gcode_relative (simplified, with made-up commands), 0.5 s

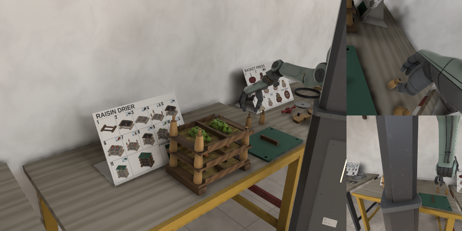R 394 419 112, -1 0 -100, -15 99 0, 38, tips 19 28 148, 31 85 150, 8 85 150, -13 49 79. Base. Camera -1239 168 782, 84 36 -41, 40 -92 1

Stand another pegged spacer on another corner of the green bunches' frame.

G91 G1 X-0.7 Y-0.9 Z-48.3 A0.2 B-0.4 C0.0 S38.2
